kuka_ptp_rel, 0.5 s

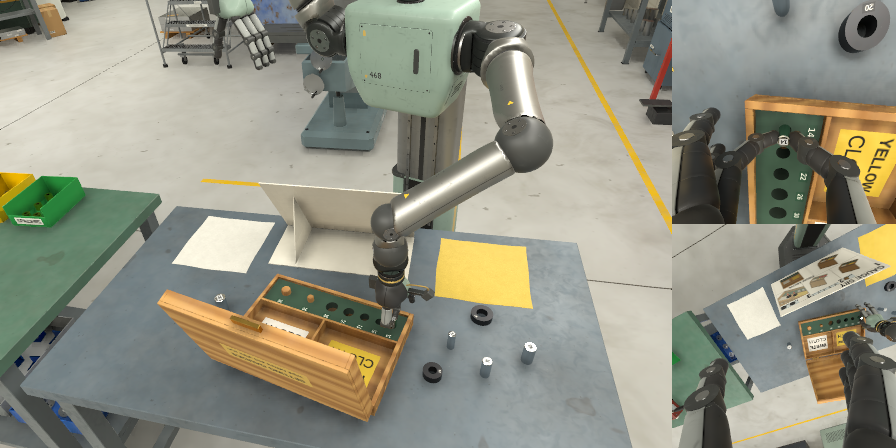R joints 168 32 -136 108 -84 59 52, 417 -250 608, 0 0 -100, 0 100 0, 126, tips 0 -75 145, 23 74 147, 0 74 147, -23 74 147. L joints 81 31 -115 86 -62 -4 -26, 510 199 57, -5 1 -100, 99 14 -5, 7, tips 0 13 144, 23 -78 145, 0 -12 146, -23 -78 145. Torso joints 910. Base. Camera 1169 538 919, -64 -47 -61, -55 83 -7

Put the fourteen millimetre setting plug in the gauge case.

R: PTP_REL {A1 0.07, A2 0.06, A3 0.01, A4 0.08, A5 -0.02, A6 0.00, A7 0.03}
L: PTP_REL {A1 0.01, A2 0.03, A3 0.01, A4 0.09, A5 -0.01, A6 -0.05, A7 0.05}
L: GRIP(15.2)
L: SET_thumb({thumb_x 0.0, thumb_y 19.1, thumb_z 6.5})
L: SET_middle({middle_x 0.0, middle_y -26.9, middle_z 11.5})
